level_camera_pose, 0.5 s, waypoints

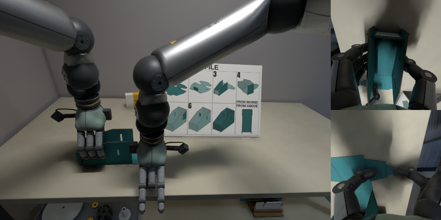R -19 406 294, 0 100 3, 8 3 -100, 36, tips 0 -27 129, 23 103 129, 0 26 131, -23 102 129. L -193 354 352, 0 100 -1, -11 1 99, 59, tips 0 38 144, 23 -38 147, 0 -38 147, -23 -39 147. Base. Camera 409, 3 52 86, 100 -6 0
R495602323500600503508503400036t500500500i500500500m500500500r500500500 L452589338500600499489501599059t500500500i500500500m500500500r500500500 B500500500

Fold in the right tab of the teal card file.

R495602324500600503508503400037 L452590338500600499489501599044t500482497i500513498m500511498r500507500
